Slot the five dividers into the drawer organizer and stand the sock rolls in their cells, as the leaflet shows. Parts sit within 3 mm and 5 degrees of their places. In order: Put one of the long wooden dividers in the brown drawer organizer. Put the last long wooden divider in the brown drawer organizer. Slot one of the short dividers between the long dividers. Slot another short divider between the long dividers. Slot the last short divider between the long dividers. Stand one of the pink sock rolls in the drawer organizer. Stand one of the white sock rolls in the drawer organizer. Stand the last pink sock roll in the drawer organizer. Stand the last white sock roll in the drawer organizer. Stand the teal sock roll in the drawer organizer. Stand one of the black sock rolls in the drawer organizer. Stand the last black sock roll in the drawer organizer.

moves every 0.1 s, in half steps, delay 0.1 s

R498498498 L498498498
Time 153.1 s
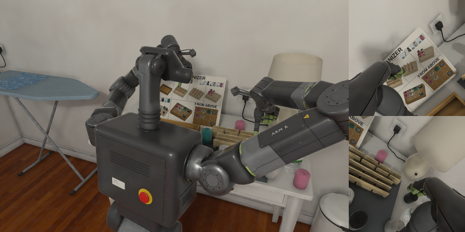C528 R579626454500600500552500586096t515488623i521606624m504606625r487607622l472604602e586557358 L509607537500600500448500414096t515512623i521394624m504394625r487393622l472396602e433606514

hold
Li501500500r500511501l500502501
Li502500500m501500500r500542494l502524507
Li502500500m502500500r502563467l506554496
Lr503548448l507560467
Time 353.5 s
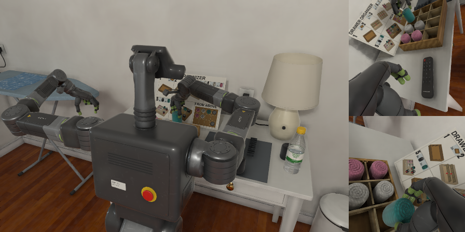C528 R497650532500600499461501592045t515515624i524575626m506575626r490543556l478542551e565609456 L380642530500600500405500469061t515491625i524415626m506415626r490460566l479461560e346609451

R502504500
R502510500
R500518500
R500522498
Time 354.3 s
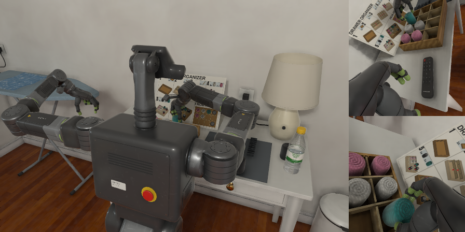C528 R497657532500600500461500592045t516515625i524575626m506575626r490543556l478542551e565613456 L380642530500600500405500469061t515491625i524415626m506415626r490460566l479461560e346609451

R500522496
R502520498
R502514498
R502508498
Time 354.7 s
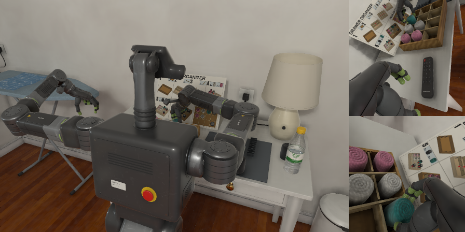C528 R497662532500600500461500592045t517515625i524575626m506575626r490543556l478542551e565615456 L380642530500600500405500469061t515491625i524415626m506415626r490460566l479461560e346609451

R502502498
hold
Rt500513498
hold
hold
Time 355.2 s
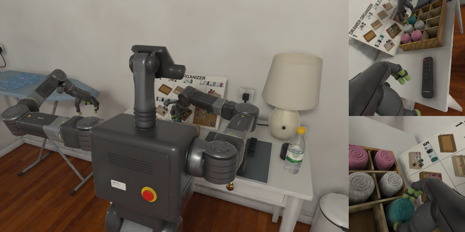C528 R497663532500600500461500592045t516515625i524575626m506575626r490543556l478542551e565616456 L380642530500600500405500469061t515491625i524415626m506415626r490460566l479461560e346609451

R502500496
hold
R502502496
R502502496
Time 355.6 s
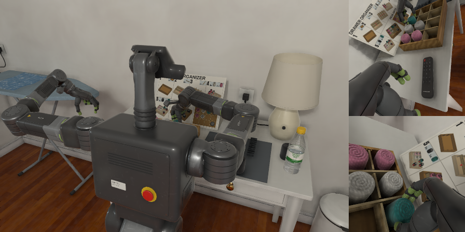C528 R497664532500600500461500592045t516515624i524575626m506575626r490543556l478542551e565616456 L380642530500600500405500469061t515491625i524415626m506415626r490460566l479461560e346609451

R502502498
R500502498
hold
hold
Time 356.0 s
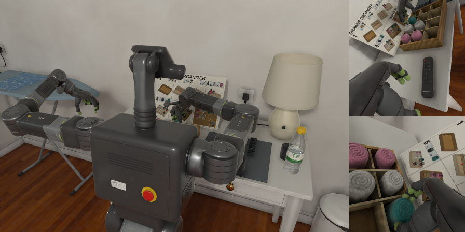C528 R497665532500600500461500592045t516515624i524575626m506575626r490543556l478542551e565617456 L380642530500600500405500469061t515491625i524415626m506415626r490460566l479461560e346609451

hold
hold
R502498498
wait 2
Rt500506499i499496499m500497499
Rt500501500i500499500m500499500
Rt500499500i500501500m500501500
Rt500499500i500502500m500502500
